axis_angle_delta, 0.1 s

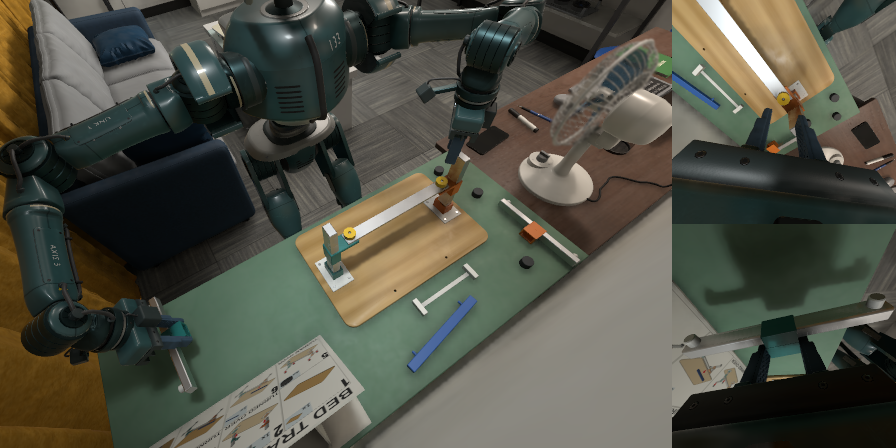R 377 -491 76, 4 41 -91, -99 -10 -9, 38. L 414 159 245, -1 0 -100, -64 77 0, 34. Base. Camera 692 -286 697, -48 27 -83, 54 84 -4

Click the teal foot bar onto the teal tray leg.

right position: 0.2 1.8 0.9; rotation: 0.24 -0.43 0.87 9.5; gripper: 0.0
left position: 0.0 0.0 0.0
base: 0.0 0.0 0.0
